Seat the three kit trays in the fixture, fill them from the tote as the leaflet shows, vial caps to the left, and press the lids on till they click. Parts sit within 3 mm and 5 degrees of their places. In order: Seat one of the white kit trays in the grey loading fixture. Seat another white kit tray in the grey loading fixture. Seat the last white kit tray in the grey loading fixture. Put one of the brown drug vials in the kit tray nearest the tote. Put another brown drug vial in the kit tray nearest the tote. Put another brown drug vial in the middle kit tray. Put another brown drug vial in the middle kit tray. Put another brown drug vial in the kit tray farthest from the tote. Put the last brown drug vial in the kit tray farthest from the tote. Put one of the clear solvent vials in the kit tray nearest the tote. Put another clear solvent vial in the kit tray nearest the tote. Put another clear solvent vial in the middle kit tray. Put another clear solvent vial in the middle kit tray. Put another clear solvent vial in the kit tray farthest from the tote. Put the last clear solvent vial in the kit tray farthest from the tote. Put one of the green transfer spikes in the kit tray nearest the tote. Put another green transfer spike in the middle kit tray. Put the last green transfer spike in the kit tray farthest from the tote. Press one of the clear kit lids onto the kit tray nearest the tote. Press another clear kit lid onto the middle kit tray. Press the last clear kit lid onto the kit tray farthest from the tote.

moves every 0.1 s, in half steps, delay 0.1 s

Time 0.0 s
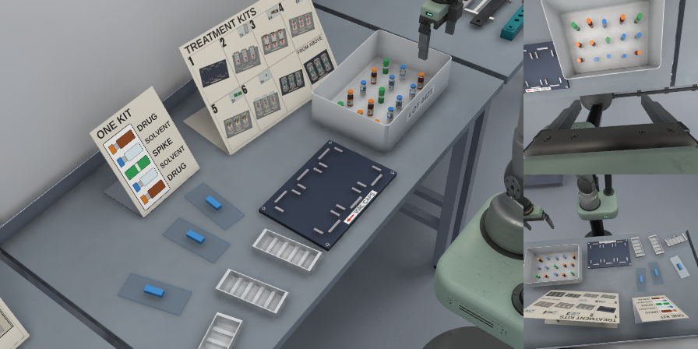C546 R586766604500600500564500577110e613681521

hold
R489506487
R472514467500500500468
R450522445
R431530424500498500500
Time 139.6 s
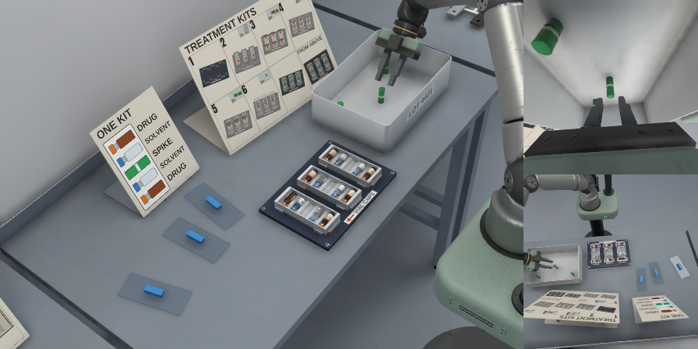C546 R561813628461577450579500438028e612723583

hold
hold
R500512500
R501526498
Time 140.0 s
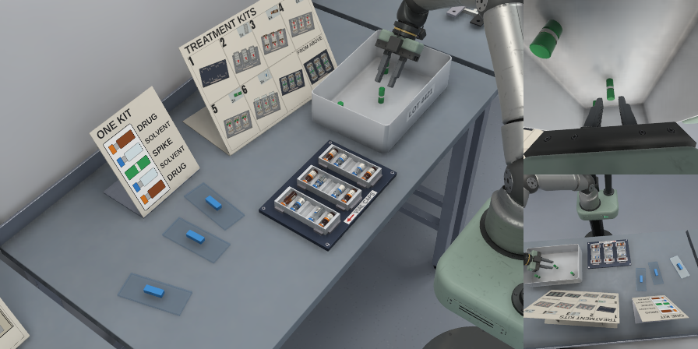C546 R561814628461578451579500438028e612724583

R501534498
R500532500
R500524500
R500512500
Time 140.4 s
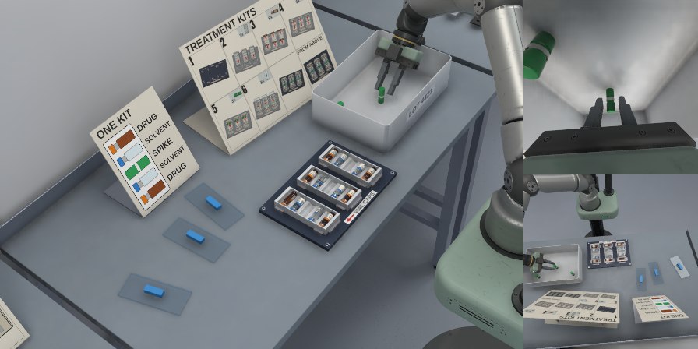C546 R561820628461578450579500438028e612727585

R500506500
hold
hold
R500500500500502500483
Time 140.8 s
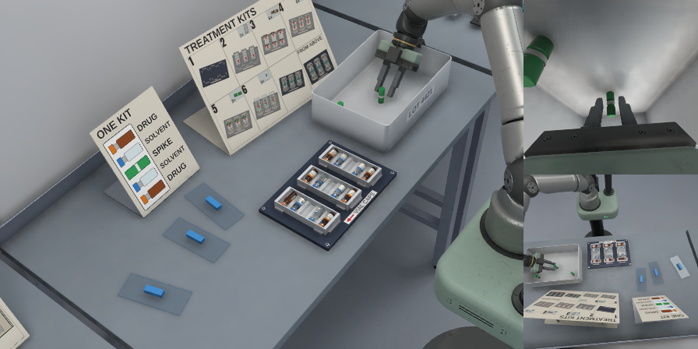C546 R561822628461578450579500438028e611728586

hold
R500500500500500500500
hold
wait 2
R499470497
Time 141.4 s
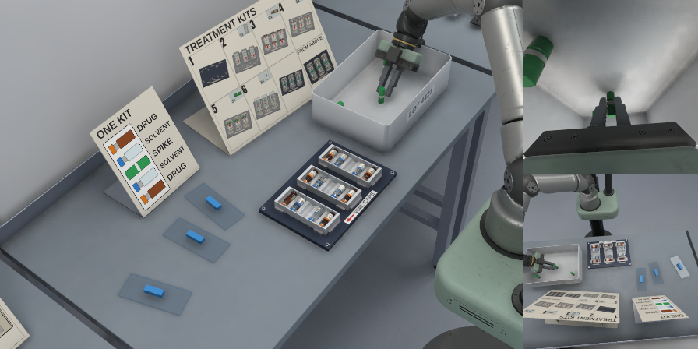C546 R561822628461578451578500438014e612727586

R496440491504500497500
R485418463514500489500
R473414434527500478500
R465426416540498467500
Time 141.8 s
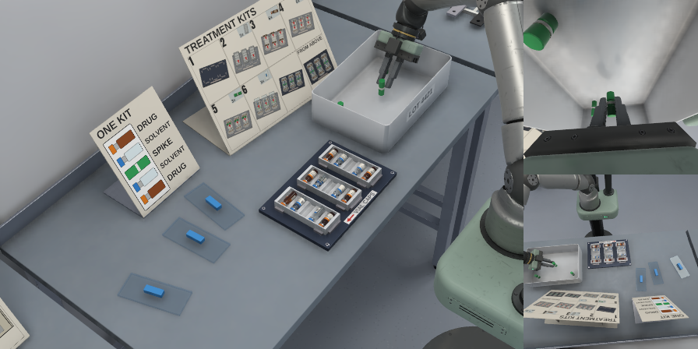C546 R560811624463581455578500437014e611717579

R461444410548498460500
R460458407553500455500
R461464406554500456500
R459472402554500456500
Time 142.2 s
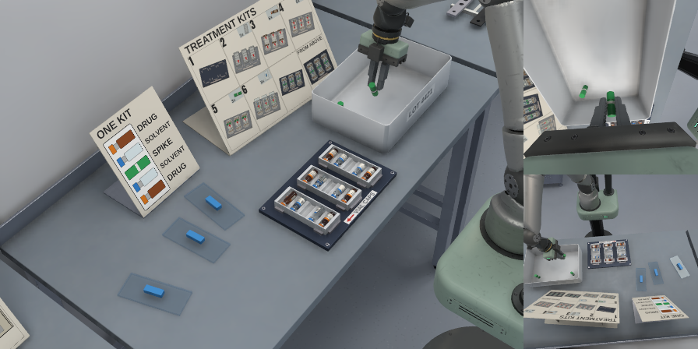C546 R551798605489598486578500438015e600693548

R459480402554500456500e464474405
R457492401555500454500
R456508403555500454500
R457532410554500456500
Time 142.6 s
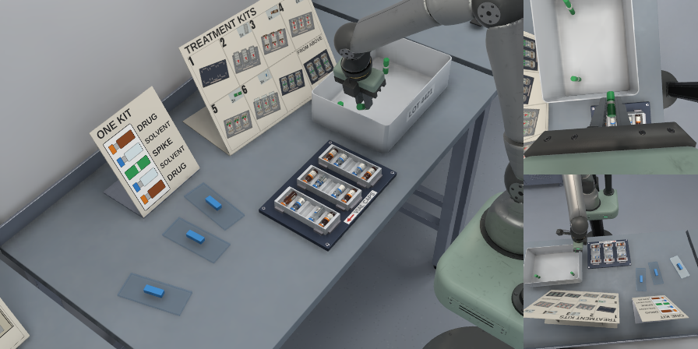C546 R543793583522594527578500438015e591686526

R463554420552500460500
R473572443540500471500
R483578467525500482500
R496566487
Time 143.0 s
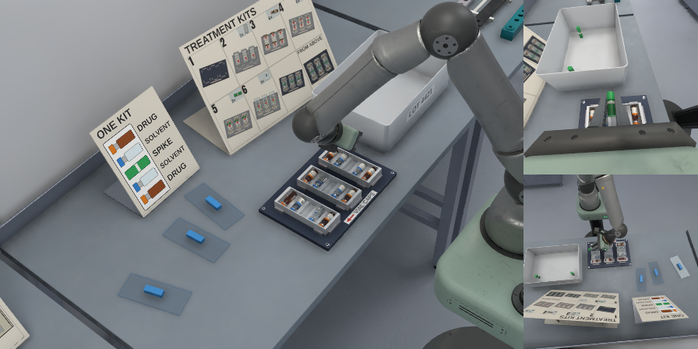C546 R535804566545568558579500438014e567696519

R498548495502500496500
R501526498500500500500
hold
hold
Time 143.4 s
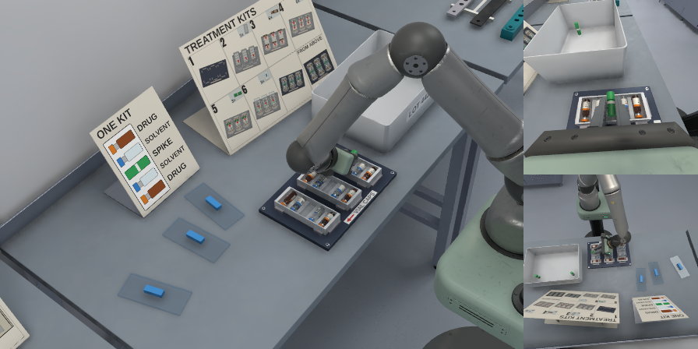C546 R534815564548563561579500438014e557704519

hold
R501504498
R501510498
R501514498
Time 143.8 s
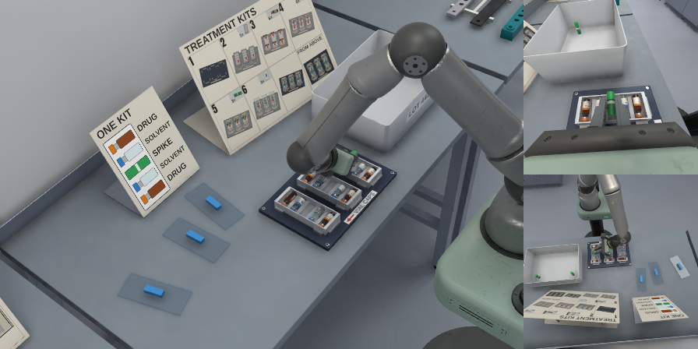C546 R534815564548563561579500438014e557704519

R500516500
R500514500
R500510500500500500510e495508509
R500506500
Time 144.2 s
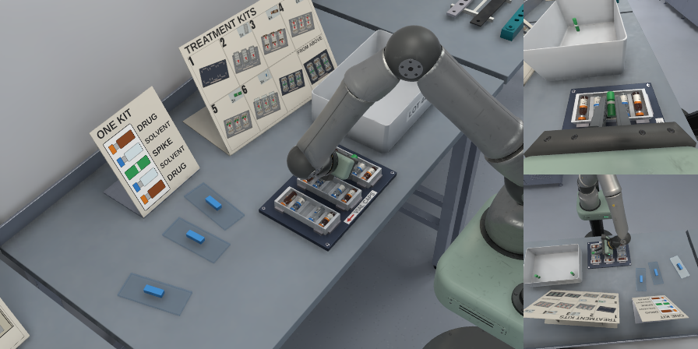C546 R534818564548563561579500438014e555706519

hold
hold
hold
hold
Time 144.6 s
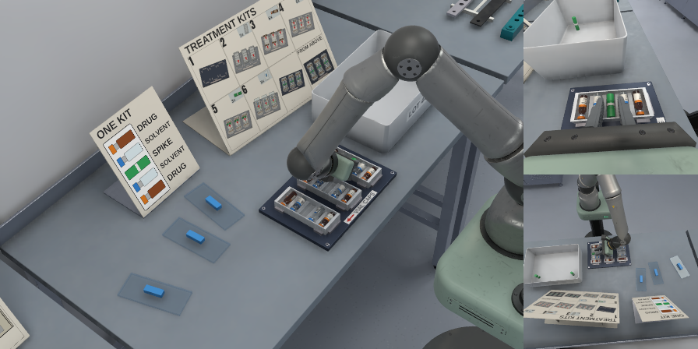C546 R534819564548563561579500438024e555707520

hold
hold
hold
hold
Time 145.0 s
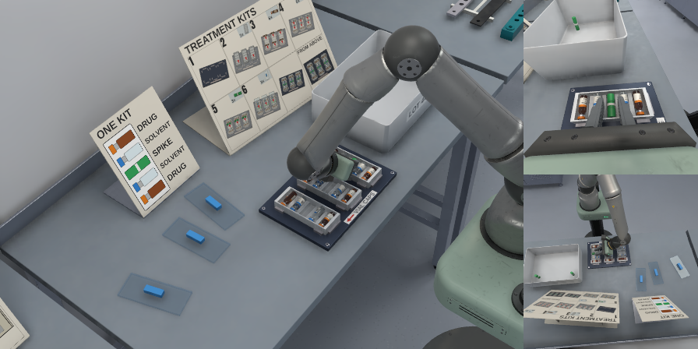C546 R534819564548563561579500438024e555706520

hold
hold
hold
hold
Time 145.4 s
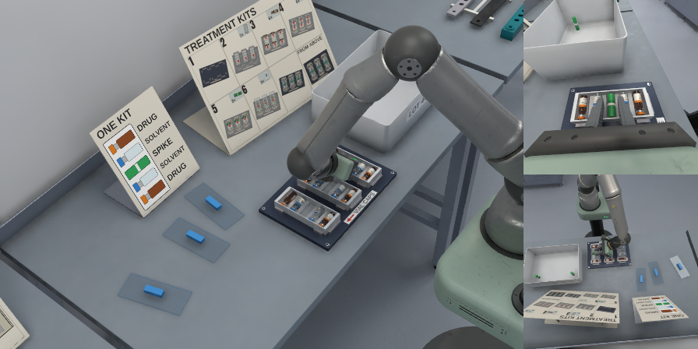C546 R534819564548563561579500438024e555706520

hold
hold
hold
R491490509
